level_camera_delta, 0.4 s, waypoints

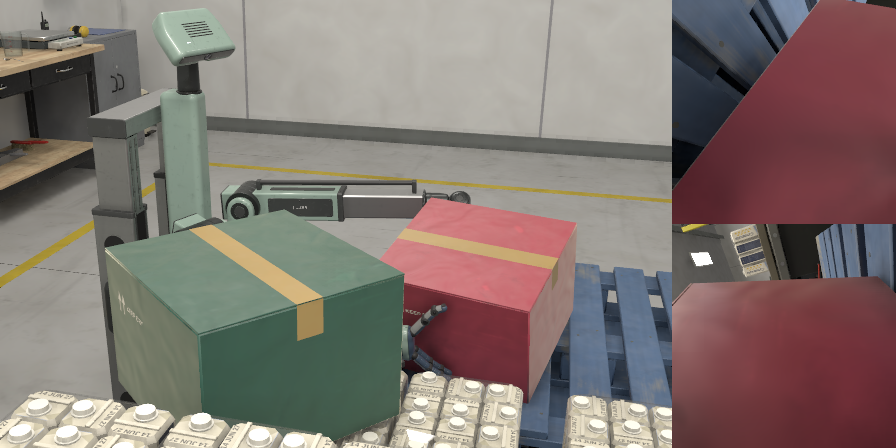R 268 896 1637, 98 -8 -19, 12 97 19, 126, tips 0 -101 126, 12 102 129, -12 103 128. L 440 880 2002, 33 55 -77, 21 -84 -51, 126, tips 0 102 125, 12 -101 130, -12 -102 129. Camera 1627, 0 35 94, 100 0 0

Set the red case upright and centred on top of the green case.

R499501495521500487500t500499499i500499500m500499500 L510474443493521459500t500500501i500498498m500501500
